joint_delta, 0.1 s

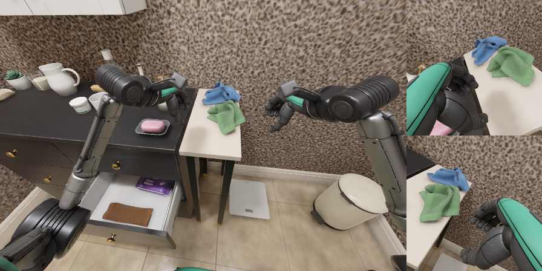R joints 38 30 -19 126 30 -88 39, 530 -130 981, 19 25 -95, 98 3 21, 46, tips 15 16 124, 21 77 125, 4 77 125, -13 78 122, -28 80 109. L joints 37 25 -16 126 28 -91 35, 528 131 986, 19 -25 -95, -98 3 -21, 47, tips 15 -16 124, 21 -78 125, 4 -78 125, -13 -78 122, -28 -80 110. Torso joints 220. Base. Head 8 36. Camera 153 12 1273, 70 11 -70, 14 -99 -2

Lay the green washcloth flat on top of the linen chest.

R451514507513480580479501t500500500i500500500m500499500l500500500 L481500492509486532496500t500500500i500501500m500500500r500500500l500500500 B500500500
